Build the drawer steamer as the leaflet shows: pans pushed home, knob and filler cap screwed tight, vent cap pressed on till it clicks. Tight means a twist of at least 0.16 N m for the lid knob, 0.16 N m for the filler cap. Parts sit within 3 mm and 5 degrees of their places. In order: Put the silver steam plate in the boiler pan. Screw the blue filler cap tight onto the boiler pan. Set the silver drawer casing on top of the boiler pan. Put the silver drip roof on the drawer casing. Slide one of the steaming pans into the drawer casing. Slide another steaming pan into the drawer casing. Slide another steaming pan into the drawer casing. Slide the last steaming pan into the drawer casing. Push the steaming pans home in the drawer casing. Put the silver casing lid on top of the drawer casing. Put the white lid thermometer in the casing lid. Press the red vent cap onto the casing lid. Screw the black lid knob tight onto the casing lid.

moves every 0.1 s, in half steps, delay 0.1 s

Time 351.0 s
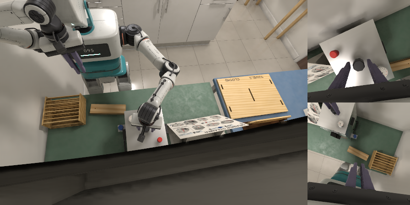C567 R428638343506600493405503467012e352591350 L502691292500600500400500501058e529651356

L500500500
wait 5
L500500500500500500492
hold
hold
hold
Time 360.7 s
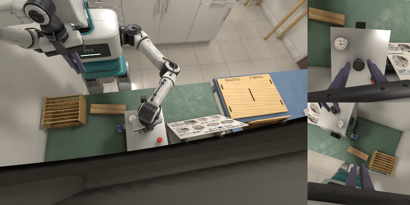C567 R428638343506600493405503467012e352591350 L502691292500600500589500546059e529651357

L500500500500442500500
L500500500500440500500
L498500500500440500500
L498500500500440500500
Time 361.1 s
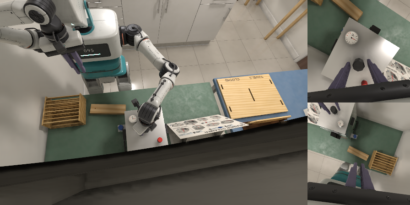C567 R428638343506600493405503467012e352591350 L502691292500600500559500581059e529652356

L500500498500440500500
L500500498500442500500
L500500500502442500500
L500500500502440500500
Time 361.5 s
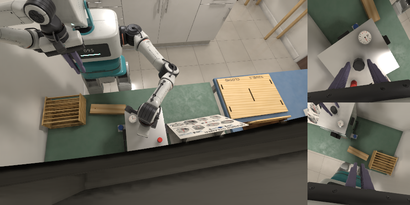C567 R428638343506600493405503467012e352591350 L502691292500600500517500599059e528653356

L500500500500440500500
L500500502500440500500
L502500502500440500500
L500500500500440500500
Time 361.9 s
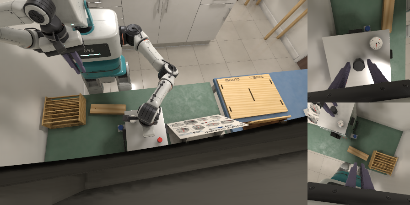C567 R428638343506600493405503467012e352591350 L502691292499600500470499596059e528654355

L500500500500440500500
L500502500500440500500
L500500500500442500500
L500500500500442500500
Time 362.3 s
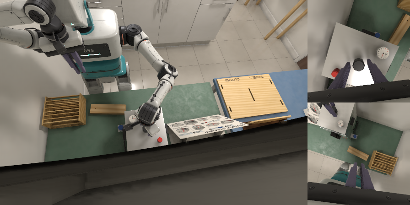C567 R428638343506600493405503467012e352591350 L502691292499600500427500568059e527655355

L500500500500440500500
L500500500502440500500
L500500500502440500500
L498500500500440500500
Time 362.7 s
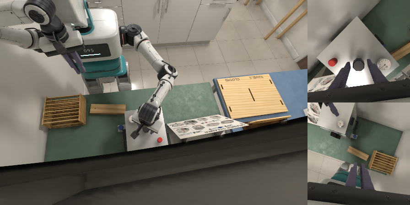C567 R428638343506600493405503467012e352591350 L502691292499600500406499533059e527655355

L498500500500440500500
L500500500500442500500
L500500500500452500500
L500500500500476500500
